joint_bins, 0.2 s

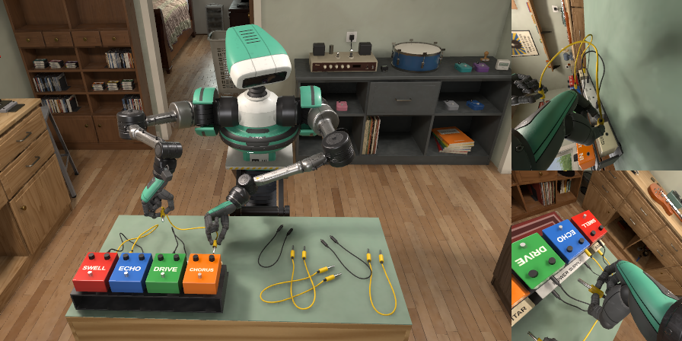R joints 108 54 -93 96 78 -103 115, 529 -282 186, -2 28 -96, 24 -93 -28, 3, tips 18 33 106, 19 56 108, 7 45 63, -10 43 56, -22 42 51. L joints 96 17 -112 105 15 -41 24, 504 -132 59, 79 -1 -62, 1 100 0, 2, tips 15 -35 124, 16 -58 125, 6 -45 63, -10 -42 56, -22 -42 51. Torso joints 263. Base. Camera 1558 78 992, -85 -5 -53, -4 100 -3

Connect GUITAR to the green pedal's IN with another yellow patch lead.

123 124 125 121 124 135 126 0 128 128 128 128 128 128 128 128 128 128 128 128 128 128 128 120 123 125 111 120 139 130 1 128 128 128 128 128 128 128 128 128 128 128 128 128 128 128 128 128 128 128
